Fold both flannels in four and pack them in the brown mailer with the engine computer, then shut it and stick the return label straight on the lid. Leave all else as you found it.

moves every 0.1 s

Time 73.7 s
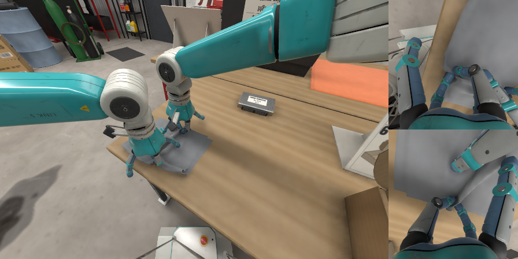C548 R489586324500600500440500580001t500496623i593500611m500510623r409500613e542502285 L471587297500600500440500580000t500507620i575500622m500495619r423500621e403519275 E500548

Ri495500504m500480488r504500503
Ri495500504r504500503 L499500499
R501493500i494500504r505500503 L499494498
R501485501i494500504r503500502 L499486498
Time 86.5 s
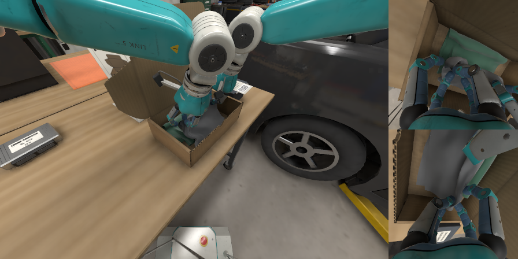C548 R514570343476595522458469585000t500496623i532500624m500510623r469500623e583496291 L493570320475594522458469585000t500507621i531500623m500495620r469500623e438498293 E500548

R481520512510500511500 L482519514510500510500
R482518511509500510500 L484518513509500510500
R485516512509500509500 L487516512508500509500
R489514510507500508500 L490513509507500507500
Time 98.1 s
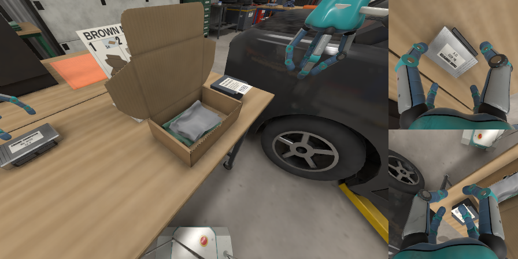C548 R565535328500600500416500554032t500477623i532500624m500523623r469500623e618469280 L371563311500600500580500440112t500567623i565500623m500442625r436500623e358465255 E500548

Lt500506498i508500497m500491498r492500497
Lt500505499i508500497m500491498r492500497
Lt500503499i508500497m500492497r492500497
Lt500503499i508500496m500492497r492500496
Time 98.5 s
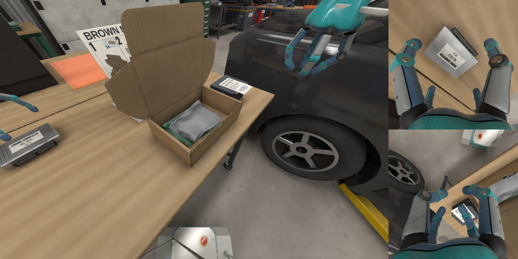C548 R565535328500600500416500554032t500477623i532500624m500523623r469500623e618469280 L371563311500600500580500440126t500574621i575500619m500431623r425500619e358465255 E500548

Lt500504498i508500496m500493497r492500496
Lt500505498i508500496r492500496
Lt500505498i506500497m500497499r494500497
Lt500505498i505500498m500498500r495500497
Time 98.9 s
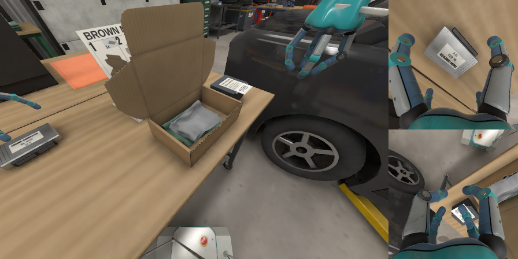C548 R565535328500600500416500554032t500477623i532500624m500523623r469500623e618469280 L371563311500600500580500440126t500579619i584500615m500425620r417500615e358465255 E500548

Lt500505498i504500498m500498500r496500498
Li504500498m500498500
L499503499i505500497m500495498r496500498
L498513500i505500497m500495498r496500498
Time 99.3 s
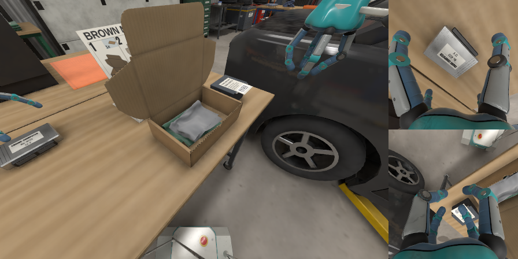C548 R565535328500600500416500554032t500477623i532500624m500523623r469500623e618469280 L371564311500600500580500440126t500584617i589500613m500422620r412500613e358465255 E500548

L498522501i504500497m500495498r496500498
L499528502i504500498m500496498r496500498
L499529502i503500498r496500498
L499527501i503500498r496500498
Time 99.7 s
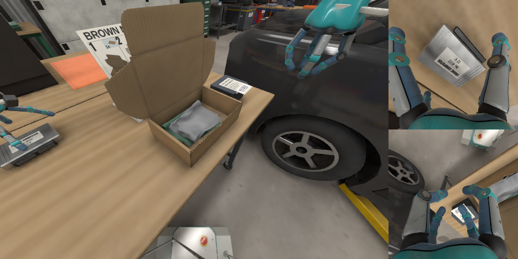C548 R565535328500600500416500554032t500477623i532500624m500523623r469500623e618469280 L370576312500600500580500440126t500584617i594500609m500417617r407500610e360473259 E500548

L499523499i503500498r496500497
L501519499
L501512499
L501505499
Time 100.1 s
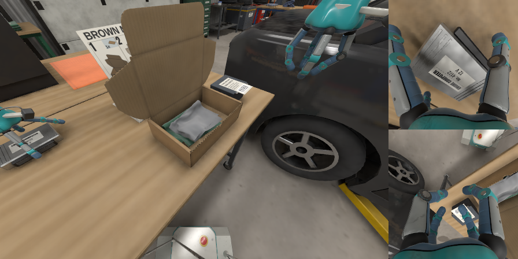C548 R565535328500600500416500554032t500477623i532500624m500523623r469500623e618469280 L370585311500600500580500440126t500584617i597500607m500416617r403500608e362480261 E500548

hold
hold
hold
Lt500499501i490500508m500511506r510500508
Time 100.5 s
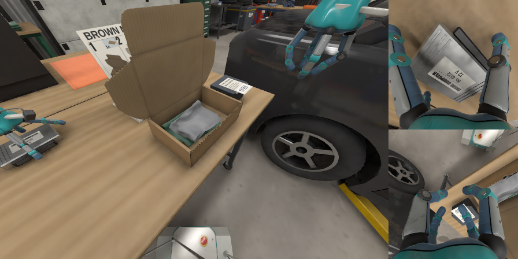C548 R565535328500600500416500554032t500477623i532500624m500523623r469500623e618469280 L370585311500600500580500440126t500584617i597500607m500416617r403500607e362480261 E500548

Lt500491505i488500509m500512506r512500509
Lt500493504i488500509m500514506r512500509
Lt500479509i487500508m500514505r513500508
Lt500478508i487500507m500514504r513500507
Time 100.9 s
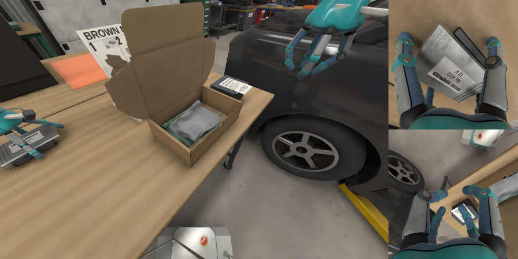C548 R565535328500600500416500554032t500477623i532500624m500523623r469500623e618469280 L370585312500600500580500440126t500574623i584500617m500430624r416500617e362480261 E500548

Lt500478507i487500507m500514503r513500507
Lt500479505i486500506m500514503r514500506
Lt500477503i486500505m500514502r514500505
Lt500477503m500514502r514500505
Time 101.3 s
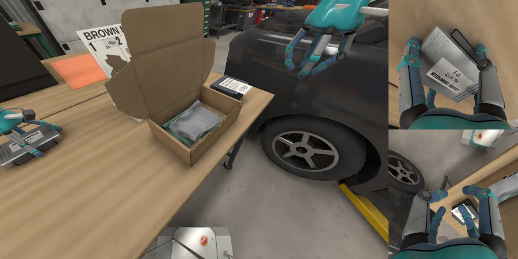C548 R565535328500600500416500554032t500477623i532500624m500523623r469500623e618469280 L370585311500600500580500440108t500560629i576500622m500438626r422500621e362480261 E500548

Lt500477503m500516502r513500505
Lt500477502r512500505
hold
L499498500t500477502i489500504
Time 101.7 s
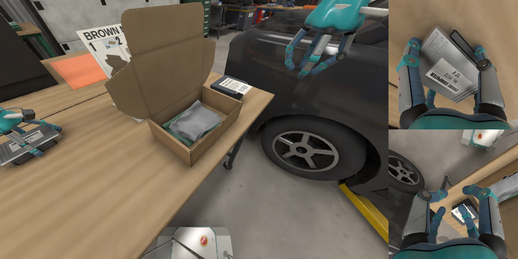C548 R565535328500600500416500554032t500477623i532500624m500523623r469500623e618469280 L370585311501600500580499440107t500558629i575500622m500437625r422500620e362480261 E500548

L499488499
L499477499
L500470499
L500470499
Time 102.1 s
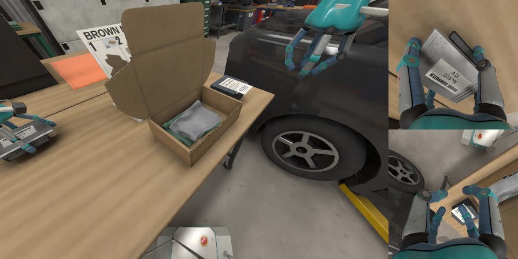C548 R565535328500600500416500554032t500477623i532500624m500523623r469500623e618469280 L370578311500600500580500440108t500556630i576500622m500435625r423500621e360475259 E500548

L500480500
hold
hold
hold
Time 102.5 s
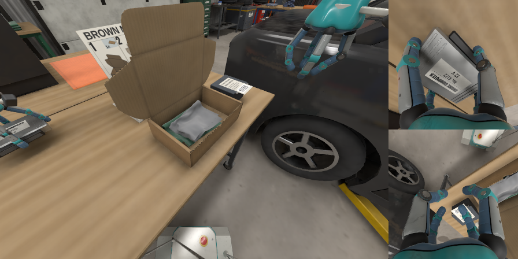C548 R565535328500600500416500554032t500477623i532500624m500523623r469500623e618469280 L370574311500600500580500440108t500556630i576500622m500435625r423500621e359472258 E500548

L512492492
L524487485
L534482480e496484495
L541480477501501501500e498484495
